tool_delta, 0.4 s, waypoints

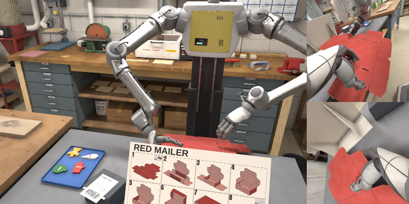R 94 662 867, 94 21 -28, -35 54 -76, 75, tips 11 5 134, 25 96 135, 7 97 135, -12 97 132. L 354 680 1067, -21 97 14, 80 9 60, 76, tips 11 -5 134, 25 -97 135, 6 -97 135, -11 -97 132. Base. Camera 1568, 0 43 90, 100 1 0

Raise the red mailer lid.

R500500500500500500499t500500500i500500500m500500500r500500500 L538510511489496531509t500504500i500496500m500496500r500496500
